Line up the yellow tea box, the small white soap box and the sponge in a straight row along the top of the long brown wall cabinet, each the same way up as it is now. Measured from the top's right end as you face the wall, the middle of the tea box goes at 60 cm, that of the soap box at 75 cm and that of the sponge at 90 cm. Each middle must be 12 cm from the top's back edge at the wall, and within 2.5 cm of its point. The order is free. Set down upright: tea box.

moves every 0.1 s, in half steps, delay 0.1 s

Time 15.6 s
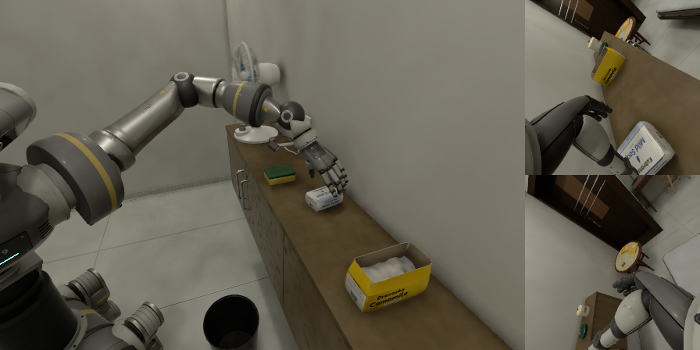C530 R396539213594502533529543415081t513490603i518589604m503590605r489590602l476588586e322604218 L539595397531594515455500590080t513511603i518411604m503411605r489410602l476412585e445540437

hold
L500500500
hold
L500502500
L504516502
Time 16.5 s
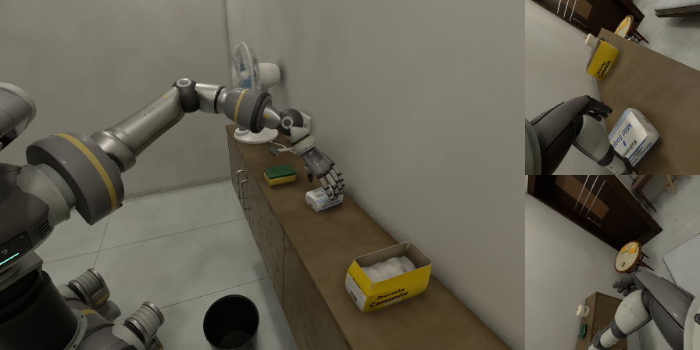C530 R396540213594502533529543415081t513490603i518589604m503590605r489590602l476588586e322604218 L540603401531594515455500589080t513511603i518411604m503411605r489410602l476412585e446545439

L509528506t500491502i500503501m500503500
L504514502t500498501i500503501m500503500
hold
hold
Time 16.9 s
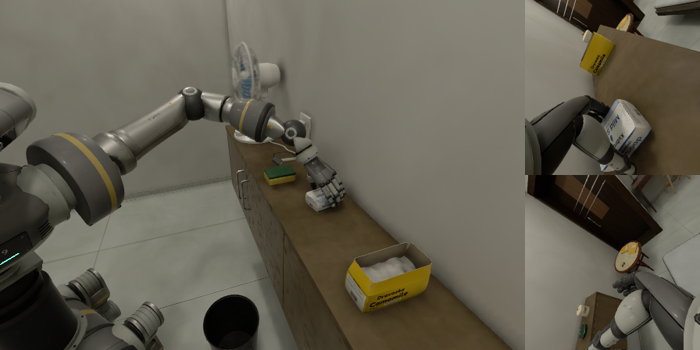C530 R396539213594502533529543415081t513490603i518589604m503590605r489590602l476588586e322604218 L542609402531594515455501589078t513504605i517414605m503413605r489414602l476415587e448550439

Lt500499500i500501500m500502500r500502500
Lt500495500i500504500m500505500r500505500l500502501
Lt500492500i500507500m500508500r500508500l500505502
Lt500490500i500510500m500510500r500510500l501508503
Lt500491499i500510499m500510500r500510500l500507503
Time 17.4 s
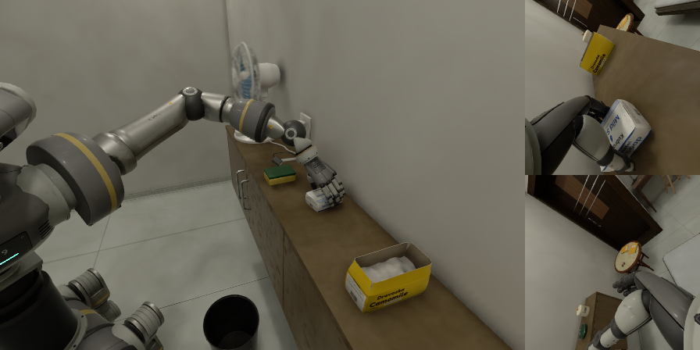C530 R396539213594502533529543415081t513490603i518589604m503590605r489590602l476588586e322604218 L542609402531594515455501589066t513500605i517421606m503421605r489420602l476418589e448550439

Lt500497500i500501500m500501500r500505500l500506502
Lt500490500i500503500m500502500r500501500l500504501
Lt500482500i500506501m500502500r500501500
L500498500i500508501m500504500r500503500
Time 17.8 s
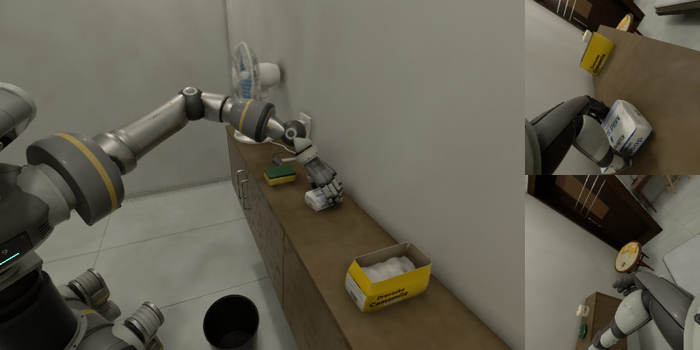C530 R396539213594502533529543415081t513490603i518589604m503590605r489590602l476588586e322604218 L542609402531594515455501589059t513496605i517425605m503425605r489425602l477426591e448550439

L500490500t500482499i500510500m500507500l500502500
L502480499m500508499l500503500
L502468499i500511499
L500462500m500506499
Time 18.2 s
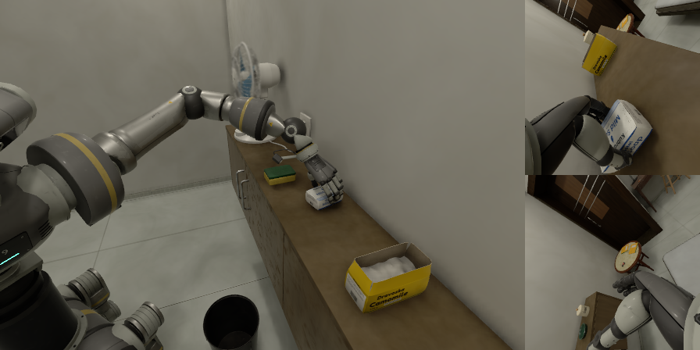C530 R396539213594502533529543415081t513490603i518589604m503590605r489590602l476588586e322604218 L542607402531594515455501589056t514495605i517426606m503426605r489426602l477429591e448549439

L498472501i500509500r501504500
hold
hold
hold
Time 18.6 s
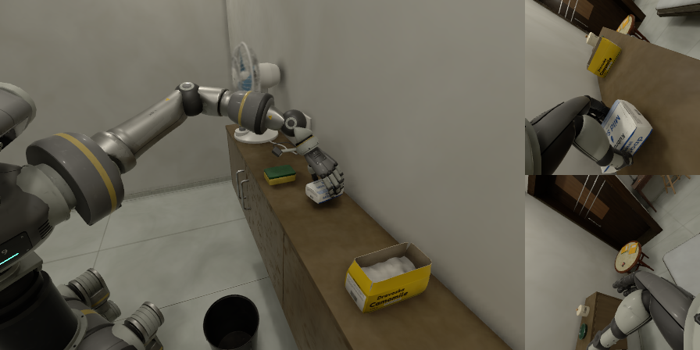C530 R396539213594502533529543415081t513490603i518589604m503590605r489590602l476588586e322604218 L542602402531594515455501589057t514495605i517426605m503426605r490426602l477429591e447546439

L502496476500502500500
L505494451500506500500e519496486
L506494425500510500500
L507496410500514500500
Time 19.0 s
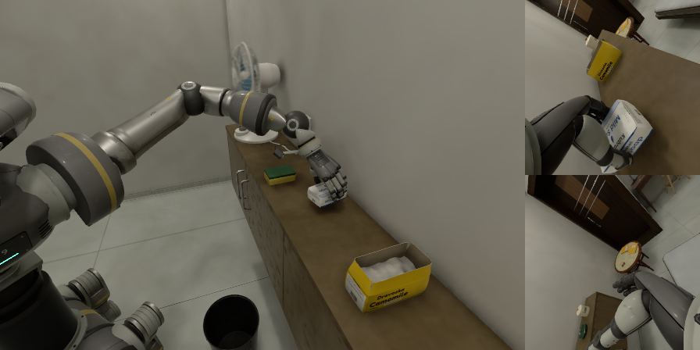C530 R396539213594502533529543415081t513490603i518589604m503590605r489590602l476588586e322604218 L543602395531594514458500591057t514495605i517426605m503426605r490426602l477429591e449546437

L509498396500514500500
L509506393500514500500
L507520407500512500500
L504532429500510500500
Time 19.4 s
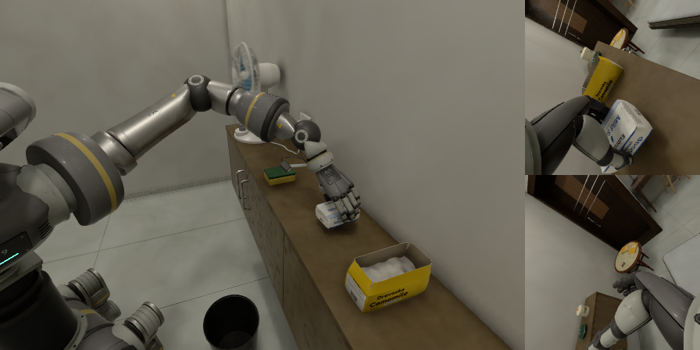C530 R396540213594502533529543415081t513490603i518589604m503590605r489590602l476588586e322604218 L544602373532594511468500595057t514495605i517426605m503426605r490426602l477429591e458540427

L503534460
L502530483t499486499i500507500m501504500r500502500
L501518494t500495500i500502500m500501500r500501500
L499508498t500501500i500499500m500499500r500499500
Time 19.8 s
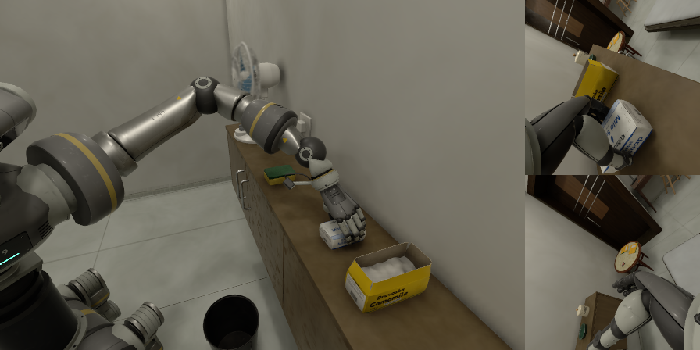C530 R396539213594502533529543415081t513490603i518589604m503590605r489590602l476588586e322604218 L545609366532594510470500596057t514495605i518426605m503426605r490426602l477429591e463540421

Ll500499500
Li500499500m500499500r500499500l500498500
Lt501500500i500499500m500499500r500499500l500498500
Lt500502500i500497500m500497500r500497500l500496500
Lt500507500i500493500m500493500r500492500l500495499
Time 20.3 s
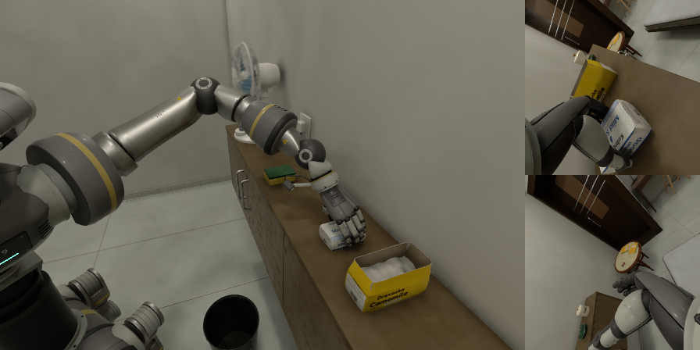C530 R396540213594502533529543415081t513490603i518589604m503590605r489590602l476588586e322604218 L545610365532594510470500596061t514497605i517424605m503424605r490424602l477427591e464540421

L496486501499500498500t499511499i500491500m500490500r500491500l500491497
L488470501t499511498i500492499m500489500r500489500l500489495
L478454514i500494499r500492500
L468450531500502500500l500494497e460494540
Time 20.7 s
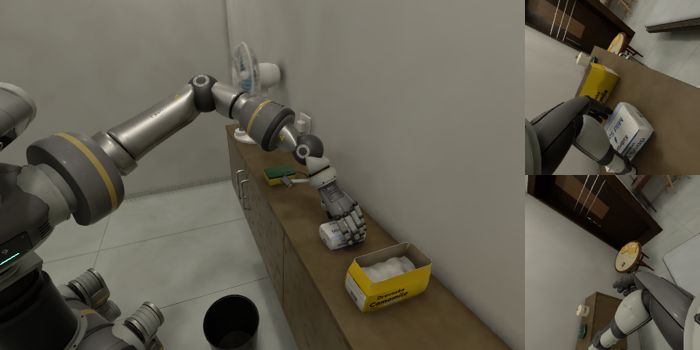C530 R396539213594502533529543415081t513490603i518589604m503590605r489590602l476588586e322604218 L543606366533594510471501596080t513508604i518414605m503413605r489413602l477416588e462539422

L461456557
L456470578
L455478587e435516559
L455486589500500503500e434496545
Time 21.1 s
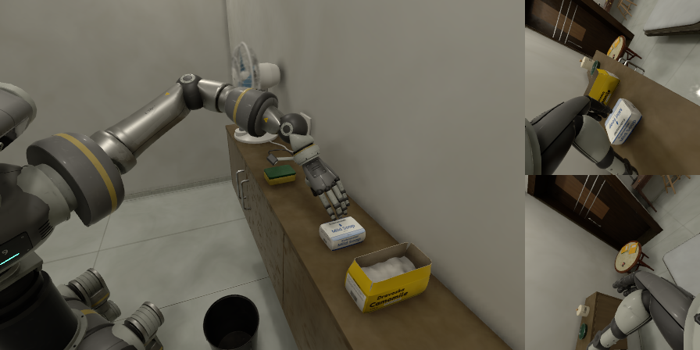C530 R396539213594502533529543415081t513490603i518589604m503590605r489590602l476588586e322604218 L535597379534594509471501596080t513510603i518412604m503411605r489410602l477412586e451540433

L455488594e433492538
L454490602e432492533
L452496606e430492530
L452496606501498502500e432490523
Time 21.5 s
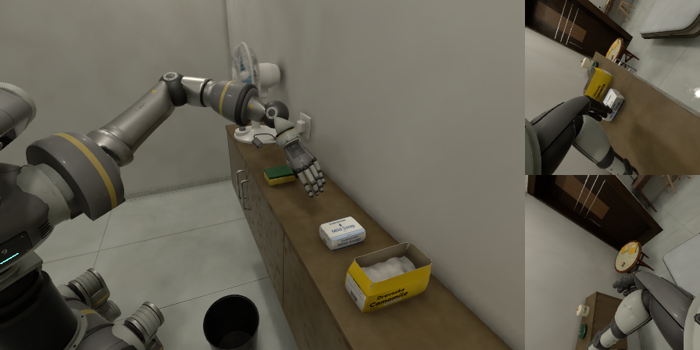C530 R396540213594502534529543415081t513490603i518589604m503590605r489590602l476588586e322604218 L525595400533594508472501596080t513511603i518412604m503411605r489410602l477412586e436540442

L452498606e437494520
L454504605e443498518
L456506598501500502500e451502515
L459508589
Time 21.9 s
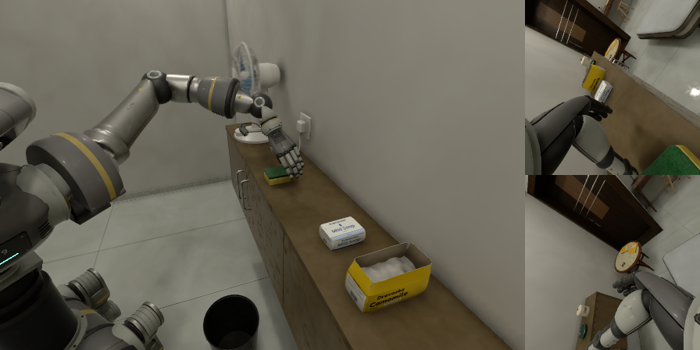C530 R396539213594502534529543415081t513490603i518589604m503590605r489590602l476588586e322604218 L515595422532594509471501596080t513511603i518412604m503411605r489410602l477412586e422539447

L466510571
L475508554501500502500
L485506534
hold
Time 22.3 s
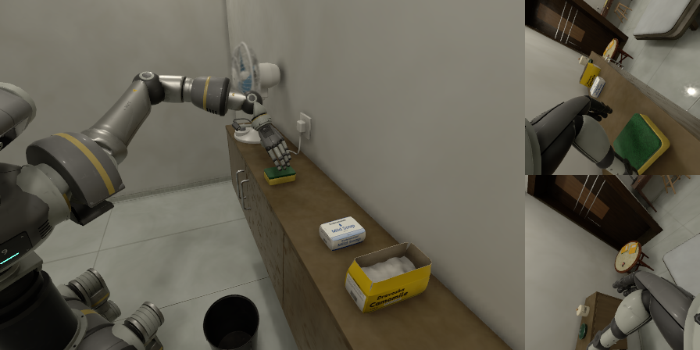C530 R396539213594502533529543415081t513490603i518589604m503590605r489590602l476588586e322604218 L508597436532594509471501596080t513511603i518412604m503411605r489410602l477412586e415540449

L500502503
L500500500
hold
hold
L504516499
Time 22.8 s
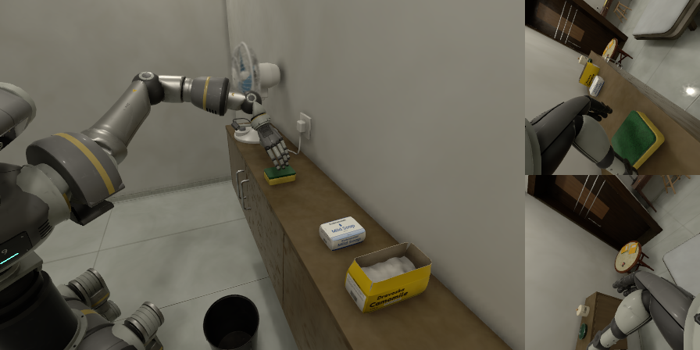C530 R396539213594502533529543415081t513490603i518589604m503590605r489590602l476588586e322604218 L508597437531594509471500596080t513511603i518412604m503411605r489410602l477412586e415540449

L510534503
L514548505500498503500
L515550504t500496502i500502501m500502500r500502500l500501501
L512540503500500500500t500495502i500501500m501500500r500505500l500503502
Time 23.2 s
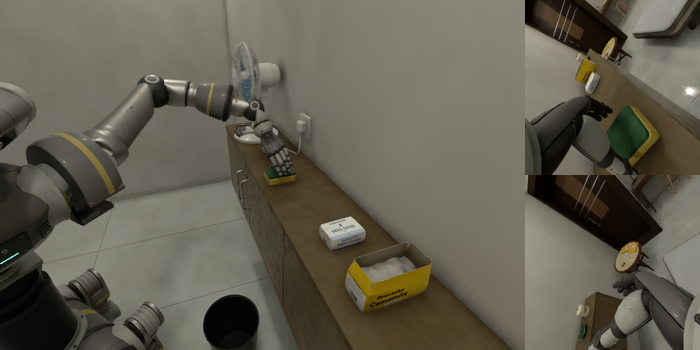C530 R396540213594502533529543415081t513490603i518589604m503590605r489590602l476588586e322604218 L510605437530595509470500595080t513510603i518412604m503411605r489410602l477412586e417542450

L508526501t500490503i500503501m500502500
L504512502t500498500m500503500
Lt500501500
hold
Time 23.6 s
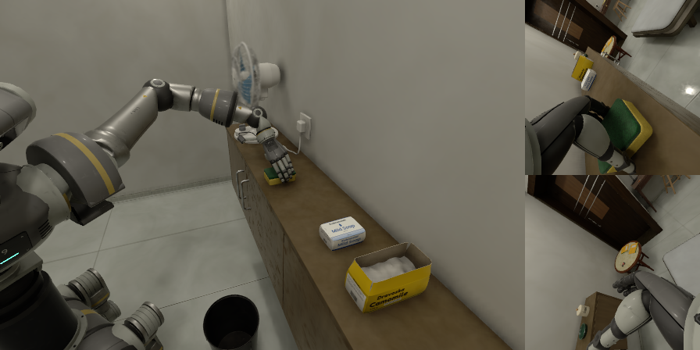C530 R396539213594502533529543415081t513490603i518589604m503590605r489590602l476588586e322604218 L512610438531595509471500596077t513504605i518414605m503413605r489415602l477415587e420545450

L500500500t500500499m500502500r500501500l500501501
Lt500494500i500504500m500505500r500505500l500504502
Lt500491500i500507500m500508500r500508500l500506503
Lt500490500i500509500m500510500r500510500l500508504
Lt500495500i500509499m500505500r500504500
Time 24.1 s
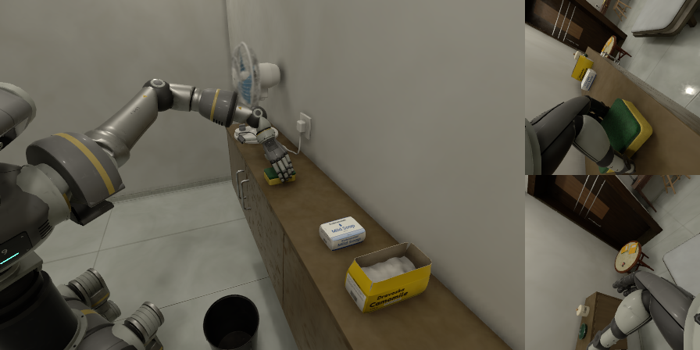C530 R396539213594502533529543415081t513490603i518589604m503590605r489590602l476588586e322604218 L512610438531595509471500596069t513501605i517419606m503419605r490419602l477418589e420545450

Lt500495500i500503500m500505500r500504500
Li500504500m500505500r500504500l500503501
Lt500494500i500502500m500501500r500506500l500504500
Lt500488500i500506500m500502500
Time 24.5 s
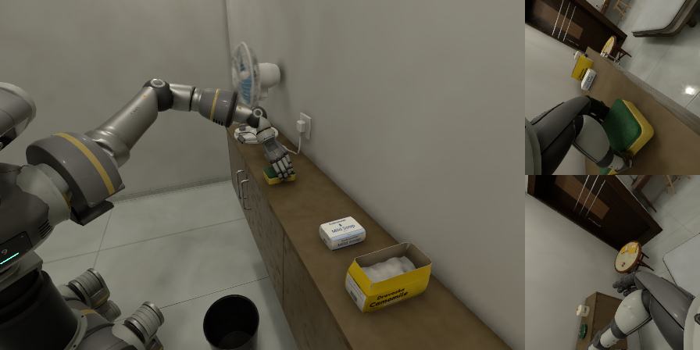C530 R396539213594502533529543415081t513490603i518589604m503590605r489590602l476588586e322604218 L512610438531595509471500596059t513497604i517425605m503425605r490425602l477425592e420545450

Lt501480499i500509500m500504500r500504500l500502500
L500498500t501480498i500510500m500505500l500501500
L500492500t501482497i500510499m500506499r500505500l500503500
L500482500t500489498m500506499r500507500l500505500
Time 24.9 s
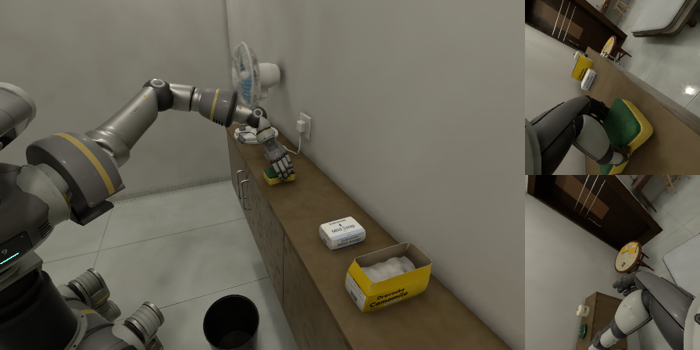C530 R396540213594502533529543415081t513490603i518589604m503590605r489590602l476588586e322604218 L512610438531595509471500596046t514487605i517429606m503428605r489429602l477428592e420545450

L500470500t499493499r500508500l500506500
L500462500t499496500i500505500m500504500e493494500
L500474500t499497500i500504500r500505500l500503500
Lt499498500i500503500
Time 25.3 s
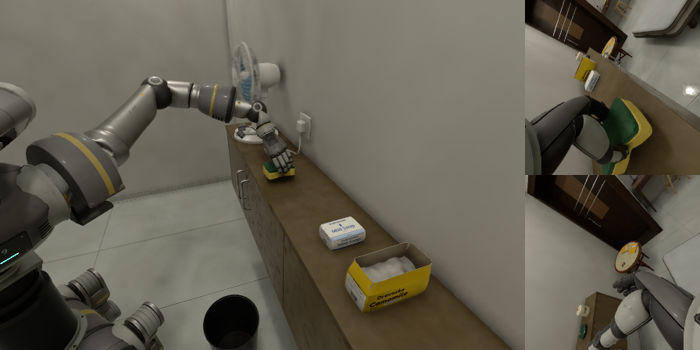C530 R396539213594502533529543415081t513490603i518589604m503590605r489590602l476588586e322604218 L512604438531595509471500596041t514485604i517432605m503431605r489434603l477435592e419544450

Lt499497500i500502500
Lt499497500m500501500r500503499
hold
L504498492t499496500i500502500
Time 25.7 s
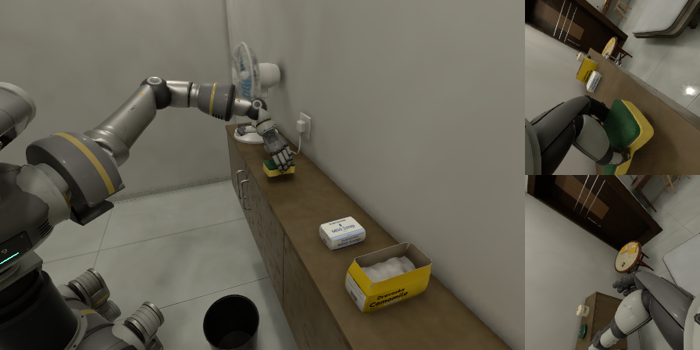C530 R396540213594502533529543415081t513490603i518589604m503590605r489590602l476588586e322604219 L512603438531595509471500596045t513490605i517432605m503432605r489435603l477436592e419544450

L515496476
L527496457
L539494438
L546494425i500502500
